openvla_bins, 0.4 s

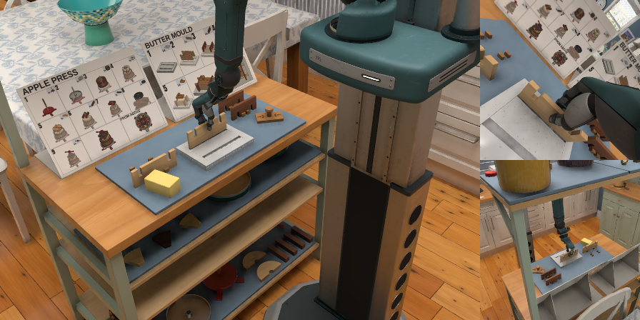R -109 -112 1658, 10 80 60, -74 -35 58, 5, tips 16 35 124, 21 55 125, 4 54 126. Base. Camera 961, -4 -81 -59

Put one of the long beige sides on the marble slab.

127 129 130 129 127 129 0 128 128 128 128 128 128 128 128 128 128 128 128
